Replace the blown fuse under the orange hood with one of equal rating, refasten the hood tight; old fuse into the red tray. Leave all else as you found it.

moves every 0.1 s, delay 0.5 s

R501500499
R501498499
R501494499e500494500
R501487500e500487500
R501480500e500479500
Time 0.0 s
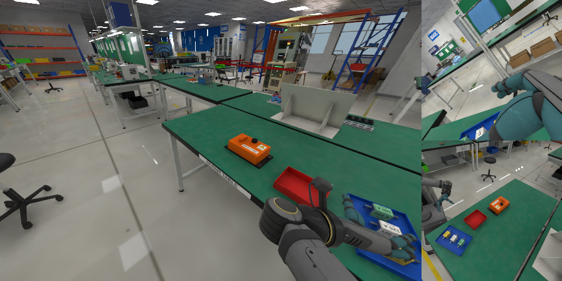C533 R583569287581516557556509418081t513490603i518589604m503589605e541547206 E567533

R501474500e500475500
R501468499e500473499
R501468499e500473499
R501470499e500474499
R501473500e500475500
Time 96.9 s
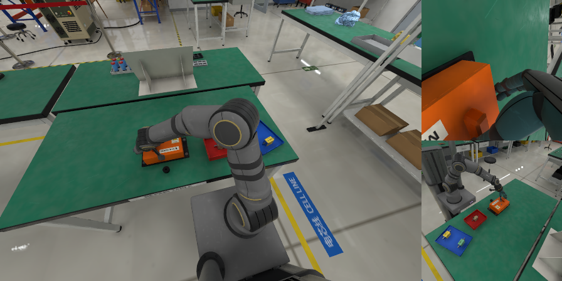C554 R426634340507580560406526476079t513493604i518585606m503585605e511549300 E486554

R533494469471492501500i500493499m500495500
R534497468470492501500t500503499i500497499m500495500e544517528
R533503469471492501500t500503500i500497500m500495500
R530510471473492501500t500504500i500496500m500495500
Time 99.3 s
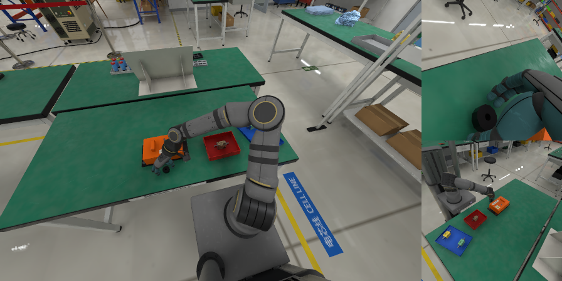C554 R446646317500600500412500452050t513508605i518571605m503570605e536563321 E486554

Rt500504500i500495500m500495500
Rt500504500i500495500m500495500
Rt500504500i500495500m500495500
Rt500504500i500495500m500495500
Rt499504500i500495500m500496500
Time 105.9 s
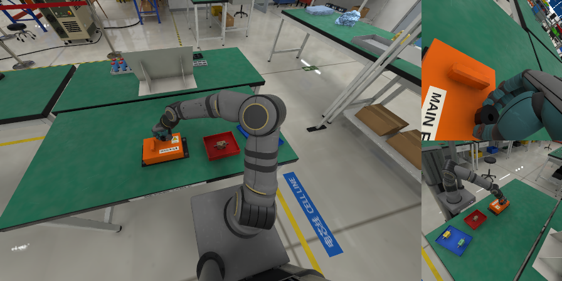C554 R440631351501600500410501543023t510521604i518555605m503558605e521547301 E486554

R499500502501561499500
R500500502501563499500
R500501502501563499500
R501501502501563499500
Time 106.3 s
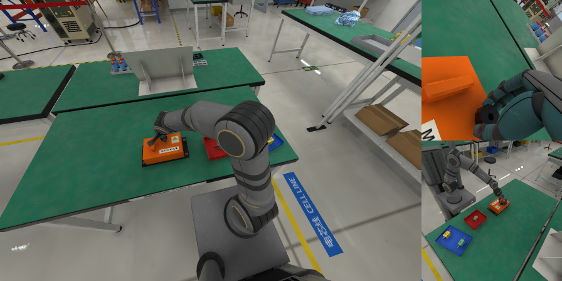C554 R440631351500600499442501582023t511521604i518556605m503559605e512545291 E486554

R501501501501560500500t503521493i499486495m500491497
R501501500500543500500t501508498i500495498m500497499
Rt499500500i500501500m500501500
R500500500500505499500t500499500i500501500m501502500
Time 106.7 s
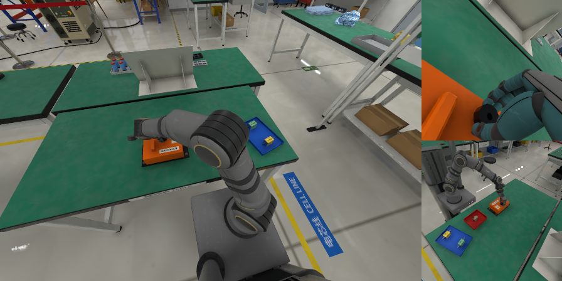C554 R440631352500600499519501598024t514521604i518556605m503558605e497551290 E486554

R500500500500496499500t500498500i500502500m500502500
R500500500500477500500t501498500i500502500m500502500
R500499499500456500500t500494500i500505500m500505500
R501498499500439500500t500494500i500507500m500507500
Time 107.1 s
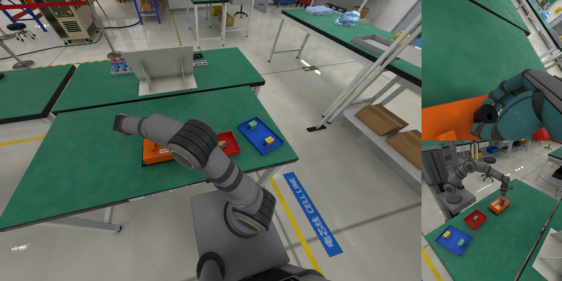C554 R441631352500600500573500568025t514520604i518557605m503558605e487560294 E486554

R501498498500433500500t499496500i500505500m500504500
R501499498499431500500m500501500
R502499498499431500500
R502498498499437501500
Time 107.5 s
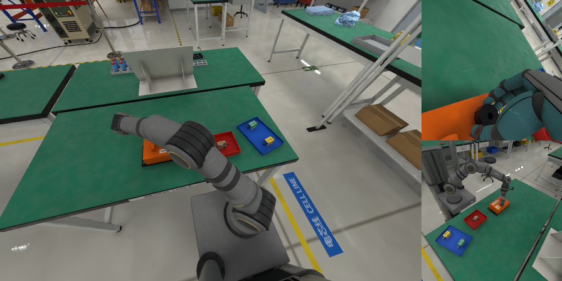C554 R441631352501600500564500577030t514518604i518560605m503561605e491556292 E486554

R502498499500444501500
R502498500500450501500
R502499501500452501500e535505535
R501499502500452501500
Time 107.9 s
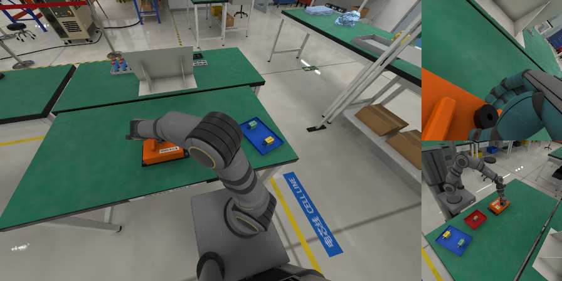C554 R440631352501600500490500600040t513513604i518565605m503566605e505546288 E486554

R500498502499450502500
R500496502499444502500
R501495502499438502500
R502495503499433502500
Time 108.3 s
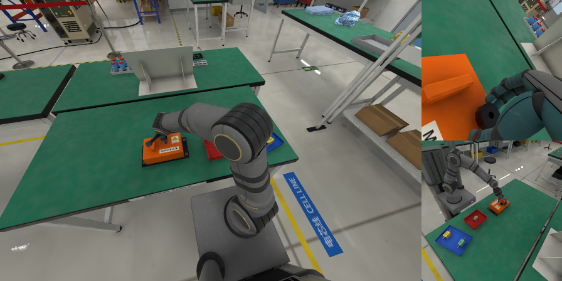C554 R441631351502600500430501571040t513513604i518565605m503566605e516545294 E486554

R502497502498431501500
R502499502498430501500
R502501502498436500500t500504500i500497500m500497500
R502501501498457500500t500509500i500491500m500491500
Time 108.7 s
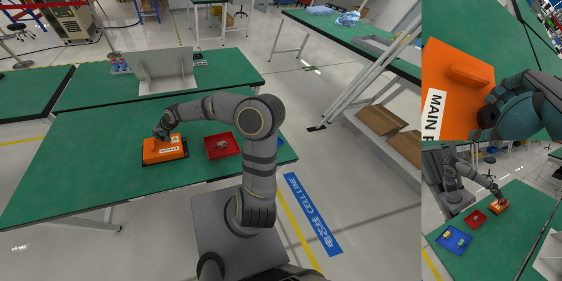C554 R441632351502600501403502526040t513513604i518565605m503566605e526551308 E486554

Rt500512500i500488500m500488500
R502500500499496499500t500511500i500489500m500489500
R501499499499506499500t500504499i499499499m500502500
R501500500500527500500t501515496i499494497m501500498
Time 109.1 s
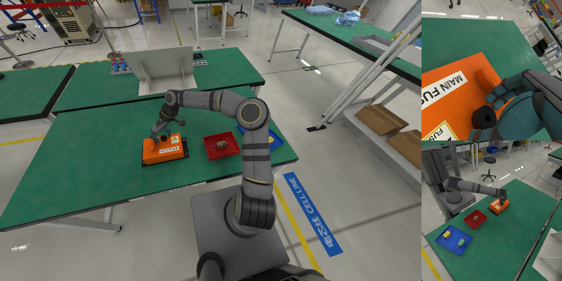C554 R441630351499600502421500439040t513513604i518565605m503566605e524574329 E486554

R500500500500548500500t502525491i499488495m501497497
R500499499500564500500t503525491m500494497
R499499499500569501500t503526491i499484495m500491497
R499500499500569501500
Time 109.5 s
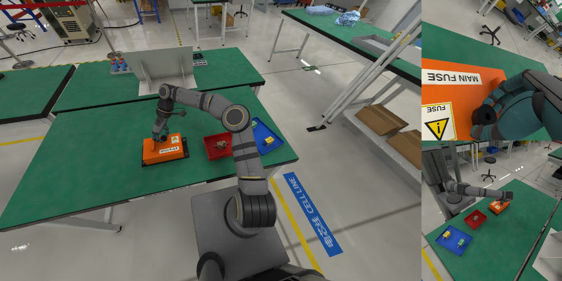C554 R441630351499600500440500420026t513518605i518556606m503557606e520578330 E486554

R499500499500567501500i499484495
R499500500500560500500
R500500501500553500500
R500500501500548501500
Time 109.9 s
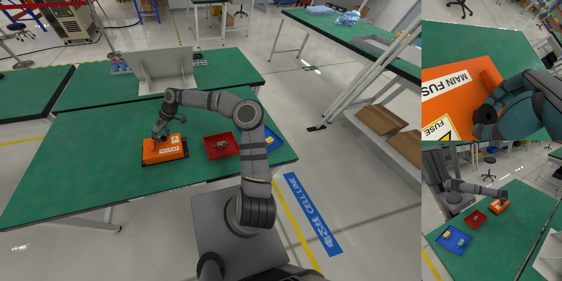C554 R441631351500600501411501455024t512521604i518557605m504558604e529569325 E486554

R500499501501546501500e467489459
R500499501501546500500
R500499501501547500500
R501499502501554499500
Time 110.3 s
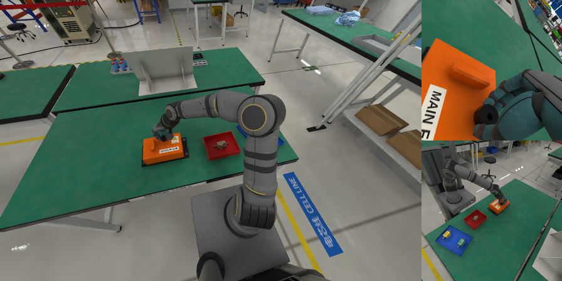C554 R441631351501600500406501533024t511521604i517557605m503558604e525550306 E486554

R501499502501562499500
R501499502501568499500t505524491i500483494m500490497
R501499502501570499500
R502499501501570499500
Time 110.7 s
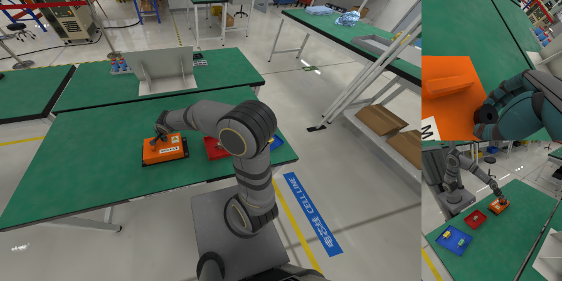C554 R441631351500600499444501583024t512522604i517557605m503559604e511545290 E486554

R501500500501565499500
R501500500500546499500
hold
hold
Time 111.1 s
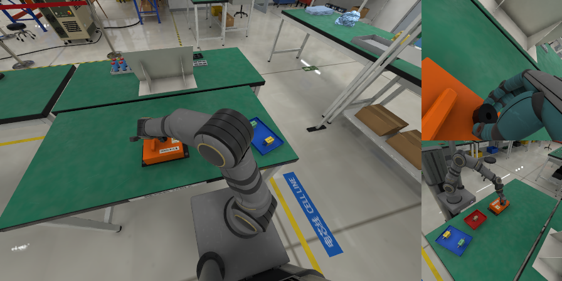C554 R441631352500600499514501599024t514521604i518557605m503558604e499550290 E486554

hold
Rt502525491i498484495m501492498
Rt501519494i498488496m501494498
Rt500507498i500496499m500498499
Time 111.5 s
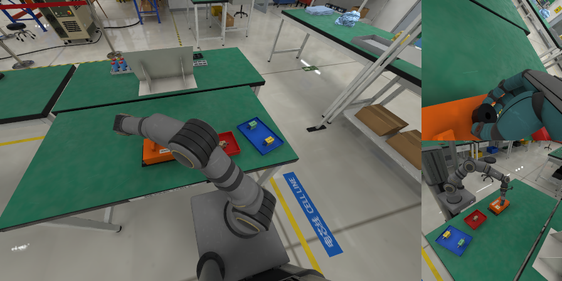C554 R441631352500600500574500567023t514521604i519557605m502557604e488560294 E486554

R501499500500499500500t500499500i501500500m500500499
R501499500500498500500t500499500i501501500m500501500
R501499500500493500500t500498500i500501500m500502500
R500500500500475500500t500498500i500502500m500502500
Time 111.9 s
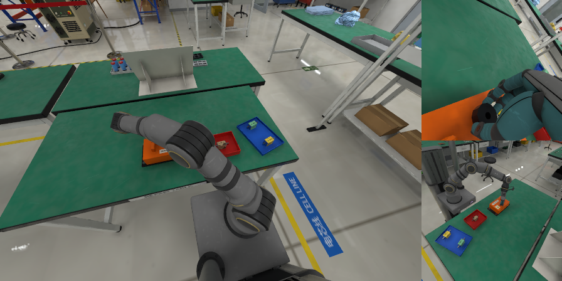C554 R441631352500600500576500565023t514521604i518557605m503558605e487560294 E486554

R500500500500453500500t500494500i500505500m500506500
R500499500500438500500t499494500i499507500
R501499498500432500500t499496500i499505500m501504500
R501499498500431500500i499502500
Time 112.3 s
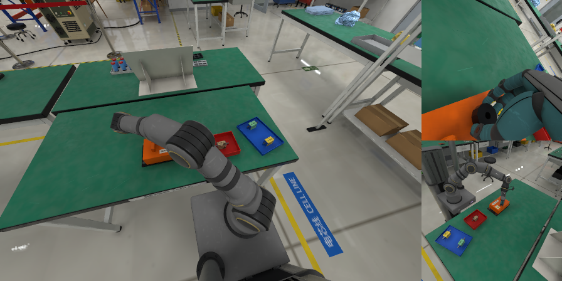C554 R441631352501600500575500567027t514519604i519559605m502559605e488560294 E486554

R501499498500431501500
R501499499500437501500t499500500
R501499499500444501500
R501500501500450501500
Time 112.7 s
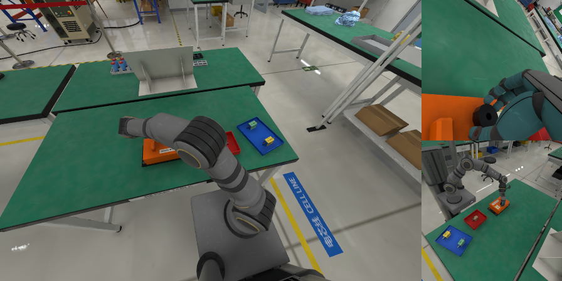C554 R441631352501600500529500596038t514514604i519564605m502564605e499550290 E486554

R501499502500453501500
R501499502500454501500
R501498501499452501500
R500497501499445501500
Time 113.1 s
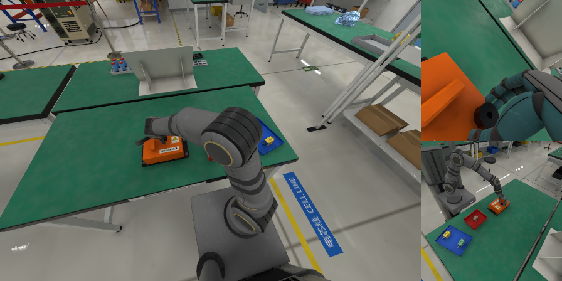C554 R441631351501600500460501591040t513513604i518565605m503565605e509545288 E486554

R501496502498438502500
R501496503498433502500
R503497503498431502500
R503499502499430501500
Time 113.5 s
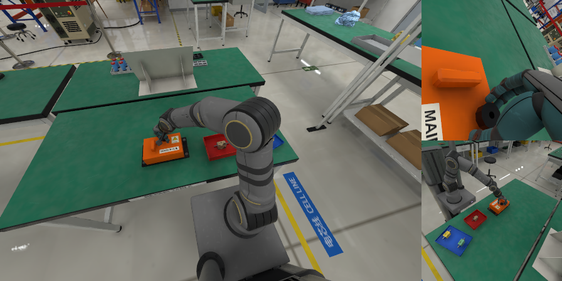C554 R441632351502600501412501548040t513513604i518565605m503565605e522548302 E486554

R503500501499435500500t500503500i500497500m500498500
R502501501499457500500t500509500i500491500m500492500
Rt500512500i500488500m500489500
R502500500499496499500t500511500i500489500m500489500
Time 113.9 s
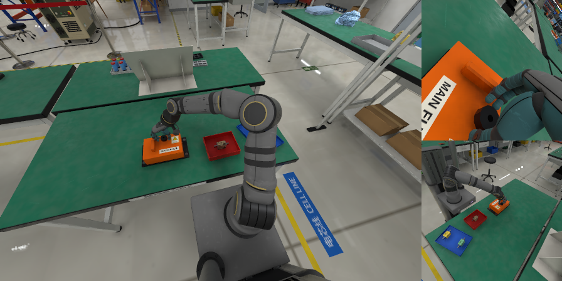C554 R441631351501600501403501477039t513513604i518565605m503565605e530565323 E486554

R501499499499507499500t500502499i500500499m500503500
R500500500499527499500t501513497i499495498m500501499e524486495
R500500500500549500500t503523492i499489495m500498497
R500499499500563501500t504525492i499486496m500495498
